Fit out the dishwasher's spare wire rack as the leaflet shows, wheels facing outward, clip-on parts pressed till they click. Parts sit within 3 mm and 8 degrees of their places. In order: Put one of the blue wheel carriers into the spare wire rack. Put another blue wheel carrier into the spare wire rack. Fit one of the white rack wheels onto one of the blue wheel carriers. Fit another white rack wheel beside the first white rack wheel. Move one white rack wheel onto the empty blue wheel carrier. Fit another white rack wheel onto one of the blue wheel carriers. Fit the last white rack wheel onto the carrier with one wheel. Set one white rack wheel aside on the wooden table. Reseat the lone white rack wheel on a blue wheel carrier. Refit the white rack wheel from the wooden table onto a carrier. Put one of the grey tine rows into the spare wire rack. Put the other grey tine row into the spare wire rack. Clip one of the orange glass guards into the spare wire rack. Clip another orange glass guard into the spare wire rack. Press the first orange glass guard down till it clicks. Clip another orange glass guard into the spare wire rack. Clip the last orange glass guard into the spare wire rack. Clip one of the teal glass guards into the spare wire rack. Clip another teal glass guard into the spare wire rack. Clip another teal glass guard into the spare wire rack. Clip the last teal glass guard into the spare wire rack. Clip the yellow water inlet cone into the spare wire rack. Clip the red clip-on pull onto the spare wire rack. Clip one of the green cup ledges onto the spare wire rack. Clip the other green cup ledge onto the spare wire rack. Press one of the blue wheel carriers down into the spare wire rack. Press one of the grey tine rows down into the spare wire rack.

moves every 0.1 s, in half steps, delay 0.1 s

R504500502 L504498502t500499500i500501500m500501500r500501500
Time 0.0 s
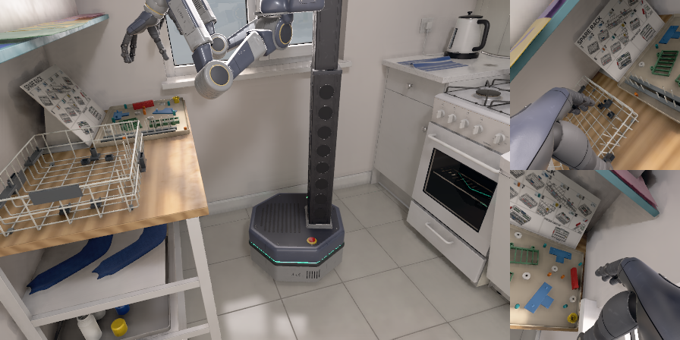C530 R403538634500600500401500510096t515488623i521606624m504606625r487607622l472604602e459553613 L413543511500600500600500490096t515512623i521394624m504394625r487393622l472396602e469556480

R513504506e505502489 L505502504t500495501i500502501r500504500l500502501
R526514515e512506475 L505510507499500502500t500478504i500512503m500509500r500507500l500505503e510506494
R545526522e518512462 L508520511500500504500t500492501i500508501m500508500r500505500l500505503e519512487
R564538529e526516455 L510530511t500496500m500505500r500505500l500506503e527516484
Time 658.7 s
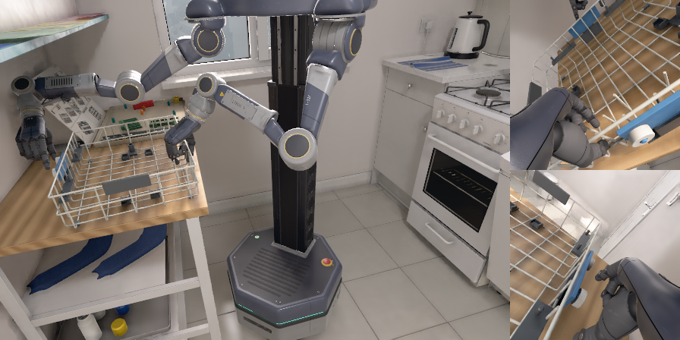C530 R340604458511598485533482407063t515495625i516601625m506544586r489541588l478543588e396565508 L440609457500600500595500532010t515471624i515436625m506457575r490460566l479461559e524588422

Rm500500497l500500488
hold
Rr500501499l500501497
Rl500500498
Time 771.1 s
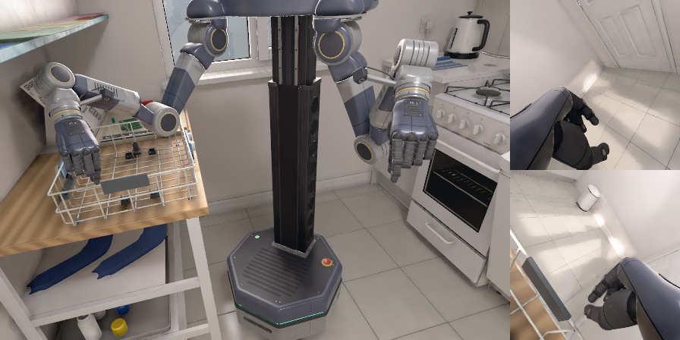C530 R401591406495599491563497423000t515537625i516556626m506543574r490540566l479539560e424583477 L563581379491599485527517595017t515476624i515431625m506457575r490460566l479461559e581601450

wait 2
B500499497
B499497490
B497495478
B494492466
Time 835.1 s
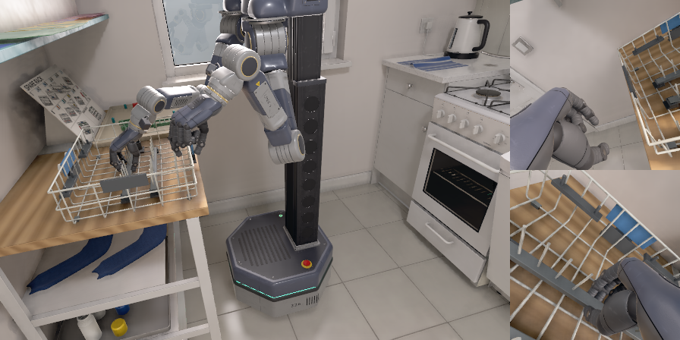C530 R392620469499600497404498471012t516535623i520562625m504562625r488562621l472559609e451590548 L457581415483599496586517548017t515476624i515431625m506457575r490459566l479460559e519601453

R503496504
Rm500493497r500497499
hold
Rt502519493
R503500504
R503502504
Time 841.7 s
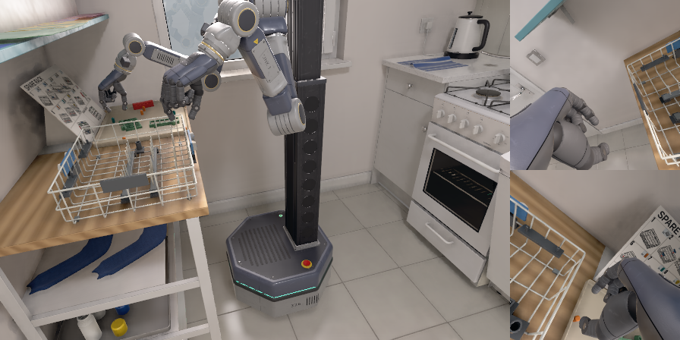C530 R367589529500600500403500476022t515520624i515572625m506543574r490540566l479539560e450577571 L457559415483599496586517548017t515476624i515431625m506457575r490459566l479460559e519578453

R481572544i500496499l500500499
R491580522i500499500
R501578507t500503499i500497499
R504564502t500501500i499500500
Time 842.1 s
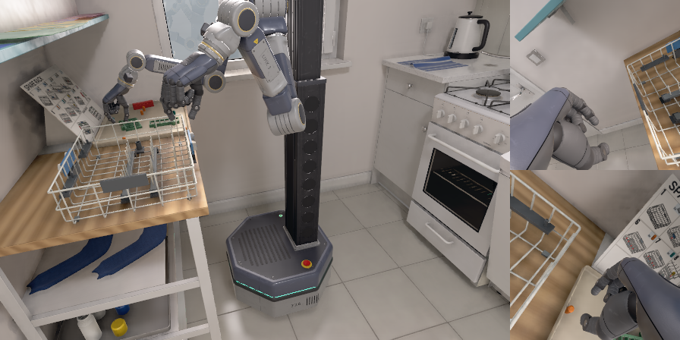C530 R363605538501600500403501476017t515523624i516569625m506543574r490540566l478539559e455579576 L457559416483599496586517548017t515476624i515431625m506457575r490459566l479460559e519578453

R502540501t500504499i500497499m500500499r500500499
R502518501t500506499i500495499m500500497r500500497l501501498
Rt500499500i500501500m500501500r500500501l501500500
Rt500497501m500500501r500500501
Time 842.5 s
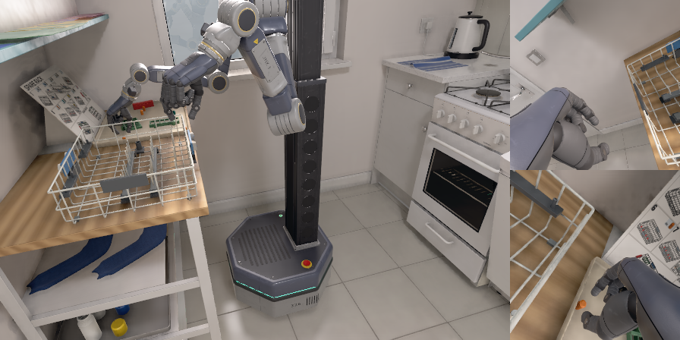C530 R363615538500600500403501476012t515527624i516566624m506543573r490540565l479539559e458581577 L457559415483599496586517548017t515476624i515431625m506457575r490459566l479460559e519578453

Rm500500502
R502504501i500501501l500500501
R500516500
R500526500
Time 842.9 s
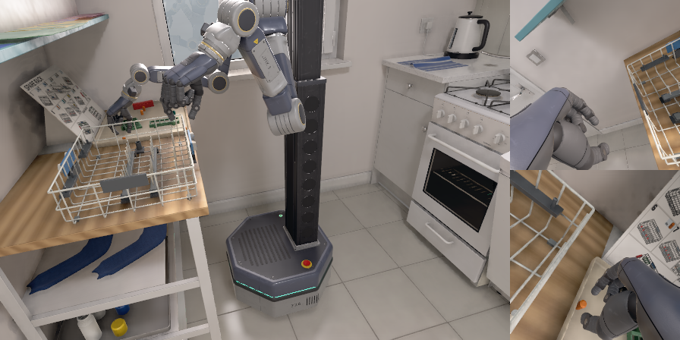C530 R363615538500600500403500477017t515524624i515569625m506543574r490540566l479539559e458581577 L457559415483599496586517548017t515476624i515431625m506457575r490459566l479460559e519578453

R500532500
R502526501
hold
hold
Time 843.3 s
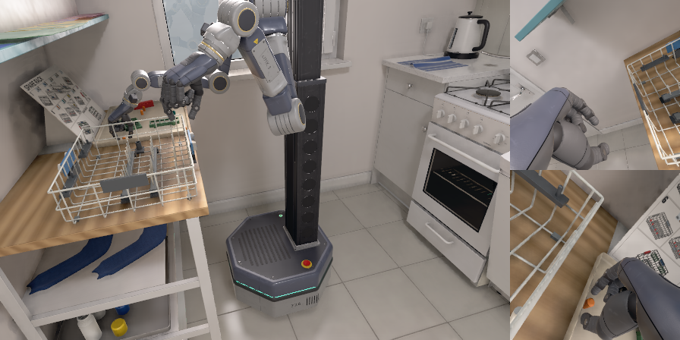C530 R363621538500600500403500476017t515524625i516570626m506543574r490540566l479539560e458581577 L457559415483599496586517548017t515476624i515431625m506457575r490459566l479460559e519578453

hold
R500500500t500502500i500498500
R498500499t500507499i500494499m500500498r500500499l500501499
Rt500504500i499496500m500501500r500499500l500501500
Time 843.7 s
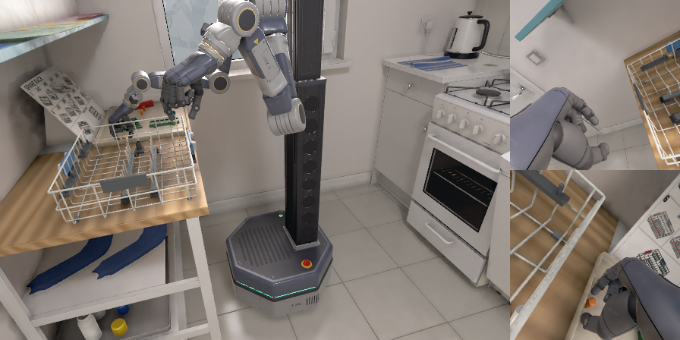C530 R363622537500600500403500477015t515525625i516569626m506543574r490540566l479539560e459581577 L457559415483599496586517548017t515476624i515431625m506457575r490459566l479460559e519578453

Rt500505500i500495500m500500501r500500501
Rt500503500i500496500r500500501
Rt500504500i501494500l500499500
Rt500504500i500495500
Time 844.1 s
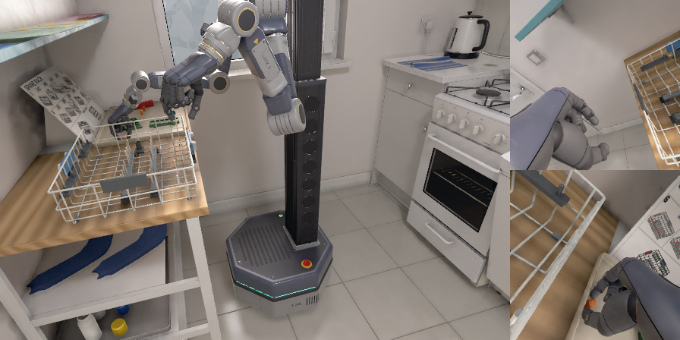C530 R363622537500600500403500476006t515531624i516562625m506543574r490540566l479540560e458581577 L457559415483599496586517548017t515476624i515431625m506457575r490459566l479460559e519578453

Rt500504500i500495500
Rt500504500i501494500
Rt500502499i501497499r500500499
Rt500506498i501493497m500500497r500500497l501501498
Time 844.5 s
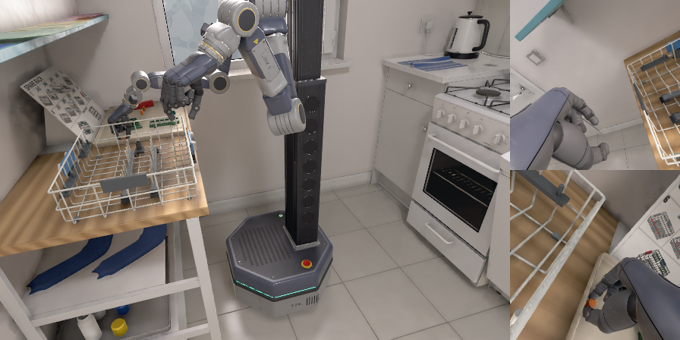C530 R363622537500600500403500476002t515534625i516558626m506543575r490540566l478539560e458581577 L457559415483599496586517548017t515476624i515431625m506457575r490459566l479460559e519578453

Rt501507497
Rt501508498i501493498m500500497r500500497l501500497
Rm500500497r500500497l500500498
Rm500500497r500500497l500500498
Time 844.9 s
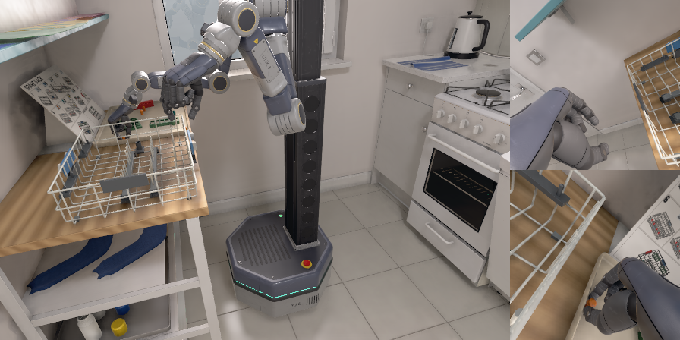C530 R363622537500600500403500477001t515535624i516558625m506544571r490540563l479539557e458581577 L457559415483599496586517548017t515476624i515431625m506457575r490459566l479460559e519578453

Rm500500497r500500497l500500498
hold
Rm500500497r500501498l500501498
hold
R499494502
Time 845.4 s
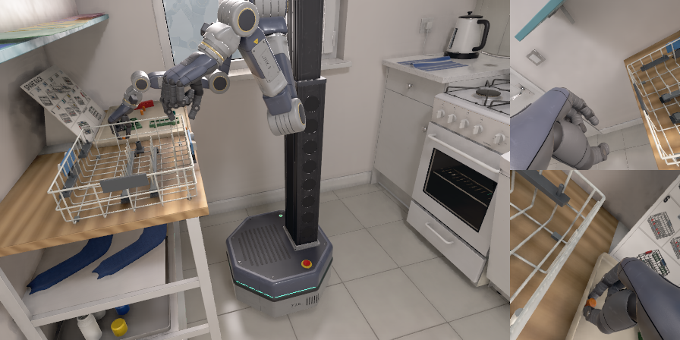C530 R363622537500600500403500477001t515535624i516558626m506544567r490541559l479540554e458581577 L457559415483599496586517548017t515476624i515431625m506457575r490459566l479460559e519578453

R499488502m500501498r499501498l500501499
R501480503
R501468503
R502442501500496500500
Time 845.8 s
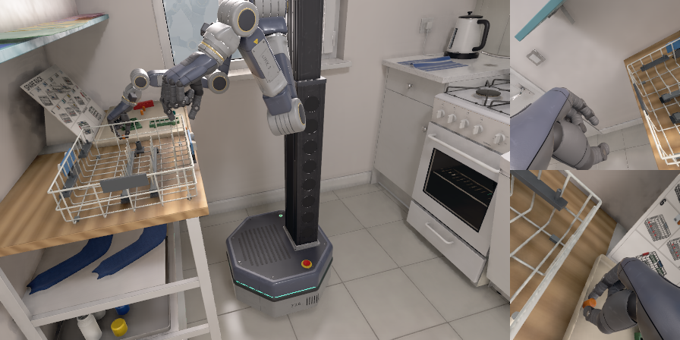C530 R363619537500600500403500476001t515535624i516558626m506545565r490542558l478541553e458581576 L457559415483599496586517548017t515476624i515431625m506457575r490459566l479460559e519578453

R502420501500492500500
R500412500500488500500
R502416501500486500500
R511424496500482500500
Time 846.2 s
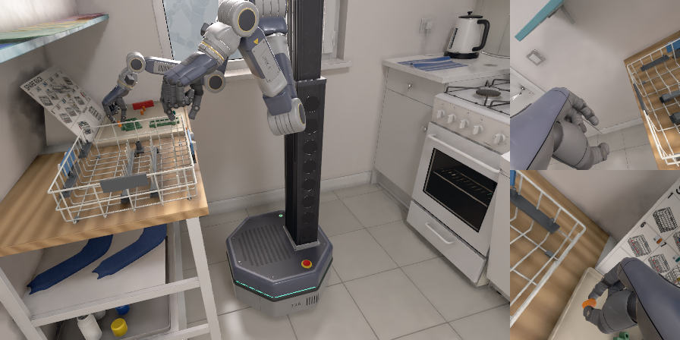C530 R362602537500600500405500470001t515535624i516558626m506545565r490542557l478541553e454579576 L457559415483599496586517548017t515476624i515431625m506457575r490459566l479460559e519578453

R523434489500480500500
R544452477500478500500
R562468463500478500500
R572476457501476498500
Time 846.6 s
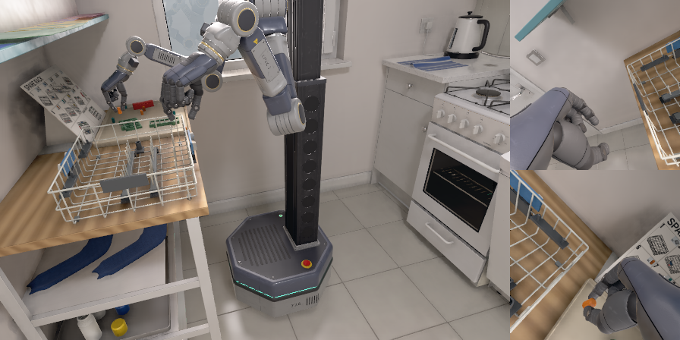C530 R369590533499600500410499456001t515535624i516558626m506545565r490542557l478541553e451578575 L457559416483599496586517548017t515476624i515431625m506457575r490459566l479460559e519578453

R574478458499476497500
R575486460498476499500
R576496468500476500500
R576500470500476500500
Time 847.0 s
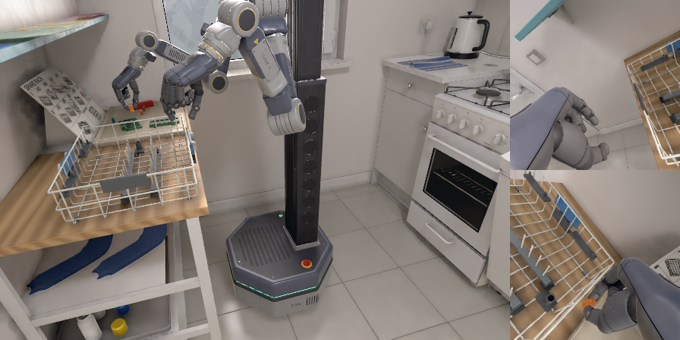C530 R385586524499600500420500440001t515535624i516558626m506545565r490542557l478541553e456580575 L457559415483599496586517548017t515476624i515431625m506457575r490459566l479460559e519578453

R578500471499476497500
R580500468499476497500
R578500467500476500500
R578502467500474500500
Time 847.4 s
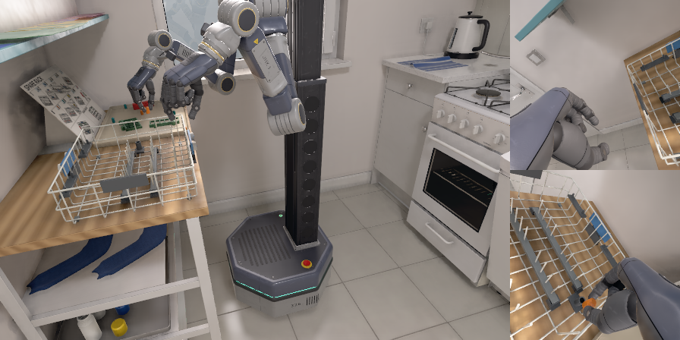C530 R402586517500600500432500427001t515535624i516558626m506545565r490542557l478541553e463582577 L457559415483599496586517548017t515476624i515431625m506457575r490459566l479460559e519578453

R578504467500474500500
R570512469501478498500
R556524476499484497500
R532550489498490499500
